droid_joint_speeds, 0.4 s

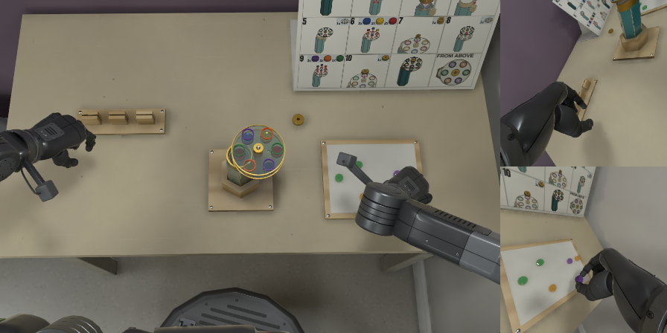R joints 115 45 -121 122 -122 85 -60, 468 -231 86, 0 -1 -100, 79 -62 1, 4, tips 15 35 124, 16 62 125, 7 45 63, -10 42 56, -22 42 51. L joints 111 99 -102 124 90 -57 -2, 379 385 130, 0 1 -100, -90 44 1, 13, tips 15 -27 125, 15 -67 125, 7 -44 74, -10 -40 66, -21 -39 60. Torso joints 225. Base. Camera 139 -16 1091, 30 7 -95, 25 -97 1

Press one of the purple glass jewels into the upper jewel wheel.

[0.19, -0.17, 0.21, 0.02, 0.33, 0.11, -0.04, 1.00, 0.001, -0.015, 0.006, -0.004, 0.015, 0.005, 0.000, -0.003, 0.005, 0.000, 0.002, 0.001, -0.002, -0.001, 0.004, -0.02, -0.01, -0.02, -0.01, -0.01, 0.03, 0.00, 0.87, 0.000, 0.000, 0.000, 0.000, 0.000, 0.000, 0.000, 0.000, 0.000, 0.000, 0.000, 0.000, 0.000, 0.000, 0.000, 0.007, 0.000, 0.000, 0.000]
